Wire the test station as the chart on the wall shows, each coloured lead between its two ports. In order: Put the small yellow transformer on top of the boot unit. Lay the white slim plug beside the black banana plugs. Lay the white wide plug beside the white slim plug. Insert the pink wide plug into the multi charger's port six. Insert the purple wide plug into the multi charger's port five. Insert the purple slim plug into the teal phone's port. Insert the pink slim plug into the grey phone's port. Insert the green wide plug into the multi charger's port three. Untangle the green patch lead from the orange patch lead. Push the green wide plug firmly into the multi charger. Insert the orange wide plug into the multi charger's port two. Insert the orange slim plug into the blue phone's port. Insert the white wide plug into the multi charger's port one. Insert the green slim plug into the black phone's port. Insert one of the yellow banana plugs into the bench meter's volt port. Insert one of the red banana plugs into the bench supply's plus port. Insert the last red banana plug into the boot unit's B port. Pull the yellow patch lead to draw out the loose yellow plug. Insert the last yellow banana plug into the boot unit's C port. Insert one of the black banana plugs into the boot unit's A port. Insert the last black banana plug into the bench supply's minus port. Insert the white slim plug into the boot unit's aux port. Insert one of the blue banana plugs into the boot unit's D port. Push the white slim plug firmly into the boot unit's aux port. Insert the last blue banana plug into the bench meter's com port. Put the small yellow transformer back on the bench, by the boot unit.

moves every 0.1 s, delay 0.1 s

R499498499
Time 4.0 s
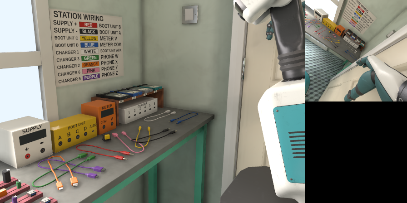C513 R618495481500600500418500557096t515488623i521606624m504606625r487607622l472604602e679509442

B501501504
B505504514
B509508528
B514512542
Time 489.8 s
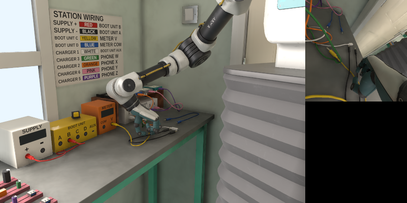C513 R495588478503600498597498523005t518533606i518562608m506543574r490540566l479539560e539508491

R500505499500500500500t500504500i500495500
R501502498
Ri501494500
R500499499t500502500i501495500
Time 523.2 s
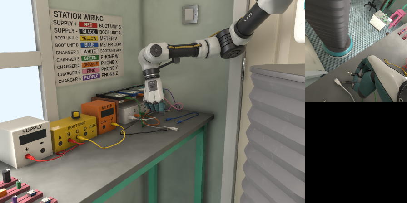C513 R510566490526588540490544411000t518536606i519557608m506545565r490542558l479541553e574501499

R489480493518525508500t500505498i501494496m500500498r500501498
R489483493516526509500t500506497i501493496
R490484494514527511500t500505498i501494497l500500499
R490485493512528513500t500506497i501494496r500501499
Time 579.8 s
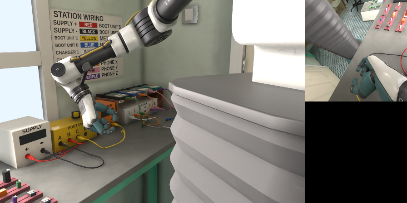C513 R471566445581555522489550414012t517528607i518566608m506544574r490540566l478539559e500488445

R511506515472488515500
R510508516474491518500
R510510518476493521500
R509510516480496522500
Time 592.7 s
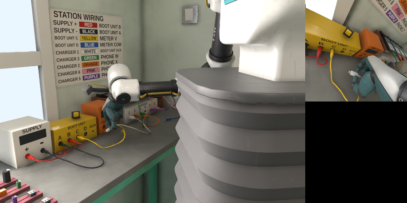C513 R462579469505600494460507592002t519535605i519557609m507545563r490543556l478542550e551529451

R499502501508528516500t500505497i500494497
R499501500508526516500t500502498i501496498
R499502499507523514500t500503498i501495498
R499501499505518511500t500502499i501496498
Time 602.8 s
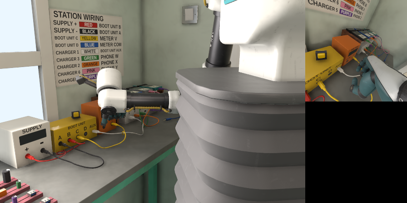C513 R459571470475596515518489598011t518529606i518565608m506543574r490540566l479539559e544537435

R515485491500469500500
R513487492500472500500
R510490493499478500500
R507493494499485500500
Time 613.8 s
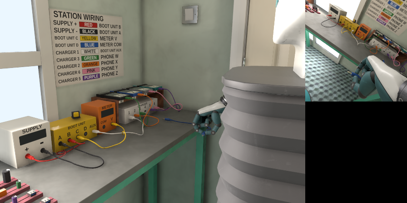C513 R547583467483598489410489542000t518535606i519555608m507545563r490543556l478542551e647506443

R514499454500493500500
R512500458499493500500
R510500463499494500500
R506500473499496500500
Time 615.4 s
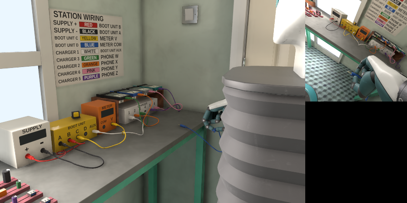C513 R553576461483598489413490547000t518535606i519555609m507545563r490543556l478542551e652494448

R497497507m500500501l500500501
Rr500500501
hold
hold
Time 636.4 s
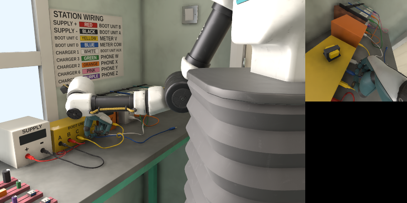C513 R446586467478597503557510582000t517538605i520552607m506544568r490540560l479539554e520533425

R489497505t503517490i503484489m500500497l500501498
R489497506500502501500t504518489i504483488r500501498
Rm500501498l500501499
Rr500501499
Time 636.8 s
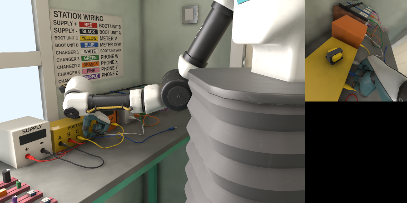C513 R444586468478597504560511580000t515538605i519552607m506544564r490541557l478540552e517532425

R492497503l500501499
hold
Rr499501499
R494497501t505516490i504484489m500500501r499501500l500500501
R497497499t504510495i502492494m500498503r500499502
R500496497t503502500i500502499m500500506r500499505l501498505
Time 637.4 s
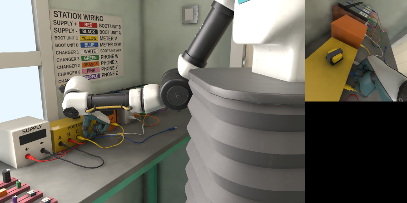C513 R444586468477597504560511579000t515538605i519552607m506545563r490542556l478542551e517532425

R500496497t502499501i499505500m500499506r500498509l501498508
R501494496t503498501i500505501m500500505r500499507
R503489496i500504501m500500502
R507485496502498500500t501495500i500505500m500500502r500500502
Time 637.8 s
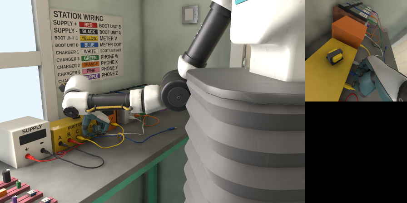C513 R444585468477597504560511579000t517538606i519557608m506543570r490540565l479539558e518533425

R511483497504494501500t500496500i499503500m500500502r500500501
R517483498508488500500m500500504
R523484499512484498500m500500502
R526486500514483496500m500500502
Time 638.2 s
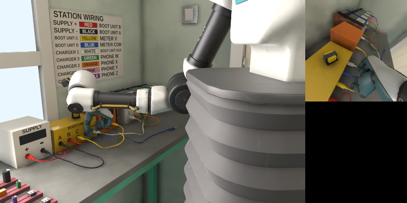C513 R447579467476597507553507584004t518533606i518561608m506543573r490540566l479540559e524535425

R526490501512484496500
R521493501509487497500
R516496501505490499500
R509497500502494500500
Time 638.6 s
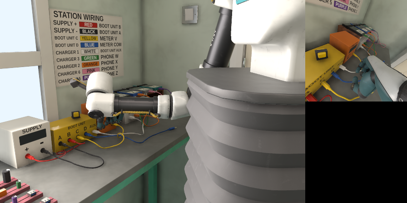C513 R457575468477596517534491593004t518533606i518561608m506543574r490540566l479540559e539539425

R504498500
hold
hold
hold
hold
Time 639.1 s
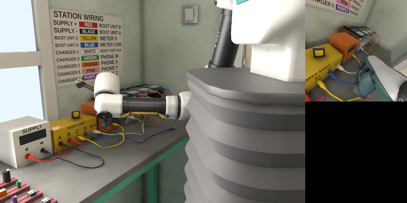C513 R459575468476596518529490595004t518533606i518561608m506543574r490540566l479540559e543539426

R500499499
hold
hold
R500499499
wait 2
R497500502500502500500t500502499i501498499
R494502506500505499500t500504498i501496498m500500498r500500498l500500499
R489504510500510499500t500501500i500499500m500501500r500500499l500499500
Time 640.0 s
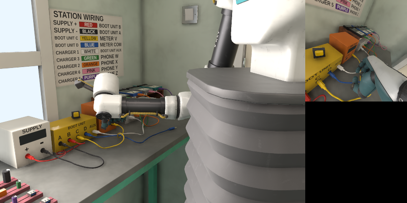C513 R459576469477596518531490595003t518534606i518560608m506543574r490540566l479540559e542539426

R486507512499515498500t500502499i500498499m500500499r500500499l500500499
R485510513499518498500t500499501i500501501m500500501r500500501l501500501
R485513513499518498500i500501501
R488514510500513499500
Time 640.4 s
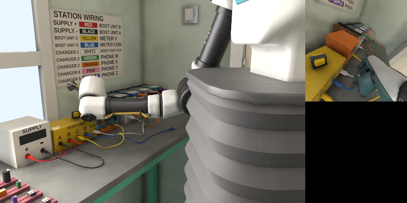C513 R453579474483596521549490587000t518536605i519559607m506543574r490540565l479539559e530537426

R492513506
R496512503500501500500
R499509501
R500505500
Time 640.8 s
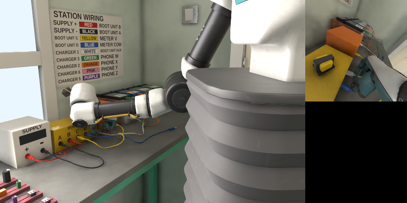C513 R450585477486596522556489582002t518535606i519560608m506543574r490540566l479539560e521534425

hold
Rt500498501
Rt499504501i500495500
Rt500504501
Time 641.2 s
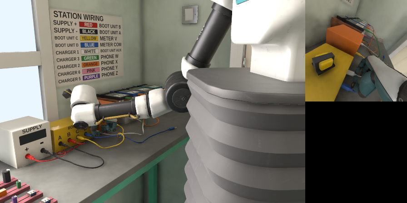C513 R450586477485596522556490583001t518536606i519560608m506543574r490540566l479539560e521534425

Ri500494499
Rt500497500i500499500
Rt501506496i502491495m500500499r500500499l500500499
Rt502514491i503484490m500500497r500500497l500500497
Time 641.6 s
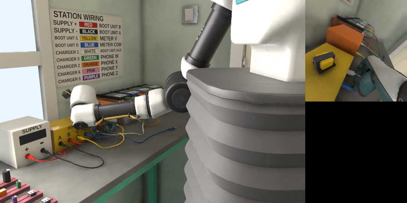C513 R450586477486596522556490583000t517537607i519556609m506543574r490540566l479539560e520534425

Rt503520486i504480485
Rm500500497r500500497l501500497
R499498500t503519488i504482487m500500497r500500497l501501498
R496497500500502500500m500500497l501501498
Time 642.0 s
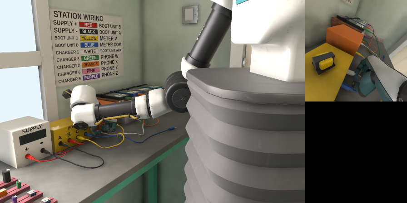C513 R450586477486596522556489582000t517539605i520553607m506543570r490540562l479539556e521534425

R493496501500503500500m500500497r500500497l500500498
R491496500500503500500t504519488m500500497l500500498
R489496500500503500500m500500497r500501497l500500498
R490496500
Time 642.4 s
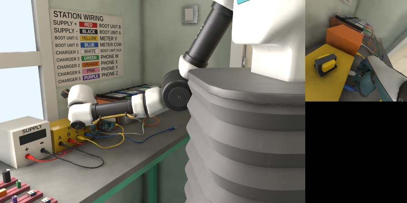C513 R449586477487597522559489580000t516540605i519553607m507543567r490540559l479540553e518533425

Ri504481486m500501497r500501498l500501498
R492497502
hold
Rm500501499r500501499l500501499
R495497501t505517490i504482488m500501500r500501500l500501500
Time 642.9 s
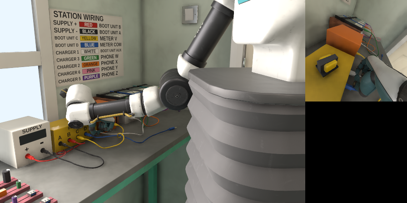C513 R449586477487597523560489579000t515540605i519553608m507544563r490541557l478541551e516532424

R499498499t504509495i502490493m500499505r500499502l501499502
R501498498t503500500i500500499m500499509r500499507l501498506
R502497498500500500500t502497502i499504500m500499509r500499505l500498504
R502493498t502497502l500499503
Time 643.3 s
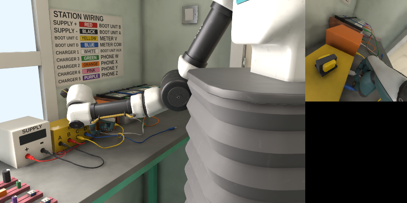C513 R449586476487596523560490580000t516539605i519555608m507544570r490540561l479540555e517532424

R504487498t502497502i500502500r500500502l500500502
R507482496501499501500t502487501i499509500m500500502
R512479491502498504500t500490500r500500502l500500502
R517477487499493502500r500500502l500500502
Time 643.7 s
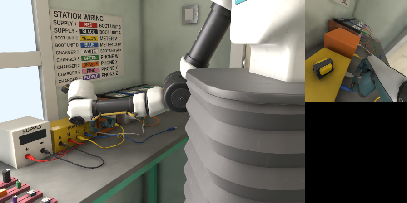C513 R451581476485596523559490580007t518531607i518562608m507543574r490540564l479540558e520533425

R522476485493486495500t499499499
R522478487489479488500
R520482489488474485500r500500501
R516486491489472486500
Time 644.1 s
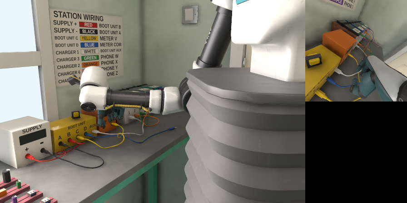C513 R459573470489599511541494591012t517528606i517566608m507543574r490540565l478540559e532537428

R513488492490471487500
R512489492491471487500
R512490493492471487500
R512491494493470487500
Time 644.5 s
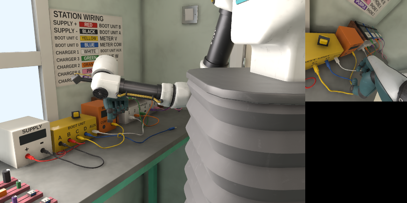C513 R465569467506600498503502600012t517528606i517566608m507543574r490540566l478540559e540536435

R512491495493470487500
R511492495493470486500
R510492495494471486500
R510493495494471486500
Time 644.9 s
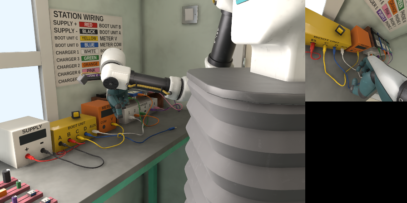C513 R470566465526597495465514593012t517528606i517566608m507543574r490540566l478540559e545534442

R510494496494471486500
R511494496494471486500
R510494497494470486500
R510495498494471486500
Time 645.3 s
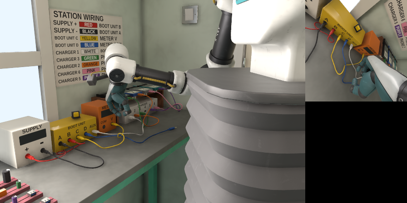C513 R475564465544590503436529571012t517528606i517566608m507543574r490540566l478540559e548531448

R510496499494471486500
R510497499493471486500
R510497500493470486500
R511497501493470487500
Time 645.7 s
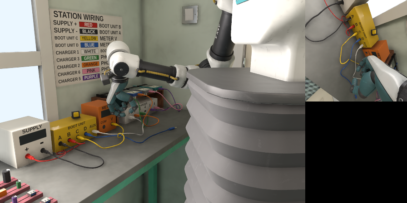C513 R480563465557581516421548539012t517528606i517566608m507543574r490540566l478540559e549527454

R511497501493471487500
R510498501493471487500
R510499501493471487500
R511499502493470488500
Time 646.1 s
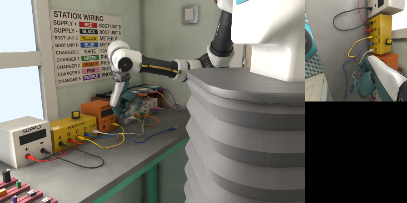C513 R484562467561572533423564503012t517528606i517566608m507543574r490540566l478540559e550522460

R511499503492471488500
R511499504491471488500
R511500504491471487500
R512500504491471487500
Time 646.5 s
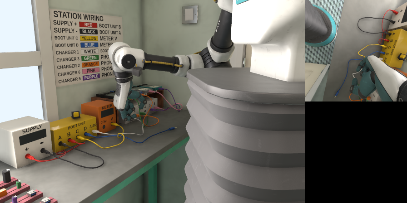C513 R488562469556567549441574468012t517528606i517566608m507543574r490540566l478540559e552518465

R512500505490471488500
R513500506489471488500
R513500507489472488500
R513501508488472488500
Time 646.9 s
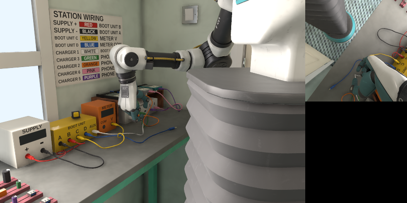C513 R493562472545565561472575440012t517528606i517566608m507543574r490540566l478540559e553512470

R514501508487472487500
R514502509486473487500
R515502510485474488500
R516503513484474488500
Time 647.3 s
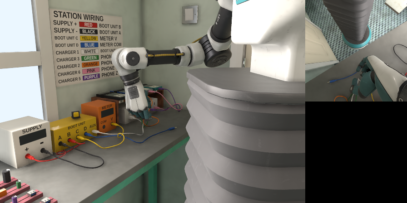C513 R498564476533569564510565425012t517528606i517566608m507543574r490540566l478540559e553506474

R517503514483475488500
R518505514481476489500
R518506516479477490500
R519508518477479491500
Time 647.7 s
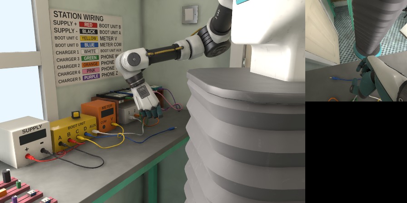C513 R504566482524579556545542421012t517528606i517566608m507543574r490540566l478540559e553498480

R519511521475482492500
R520515525473487494500
R520519529471493498500
R519521530474501501500
